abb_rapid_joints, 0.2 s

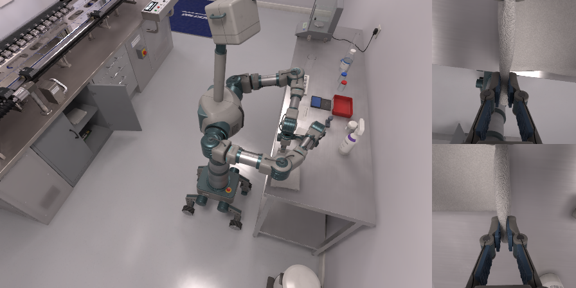R joints 95 11 -91 80 97 -93 -118, 502 10 1019, -7 -3 -100, -12 99 -2, 8. L joints 107 18 -102 112 -83 79 -81, 392 -1 1020, 7 0 -100, 11 -99 0, 9. Torso joints 387. Base. Camera 263 -900 2213, -17 56 -81, 95 30 0
T_ROB_R: MoveAbsJ [95.2,11.1,-91.2,79.7,96.7,-92.9,-118.2], vmax, fine, tool0;
T_ROB_R: g_MoveTo 8.0;
T_ROB_L: MoveAbsJ [107.2,17.8,-101.9,112.1,-82.6,78.6,-81.4], vmax, fine, tool0;
T_ROB_L: g_MoveTo 8.6;
Set_torso [386.7];
Set_base [0.0,0.0,0.0];

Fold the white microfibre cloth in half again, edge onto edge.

T_ROB_R: MoveAbsJ [96.3,14.9,-89.3,82.0,98.1,-94.4,-119.4], vmax, fine, tool0;
T_ROB_R: g_MoveTo 4.6;
T_ROB_L: MoveAbsJ [108.6,13.8,-100.0,108.3,-79.8,81.1,-81.0], vmax, fine, tool0;
T_ROB_L: g_MoveTo 4.5;
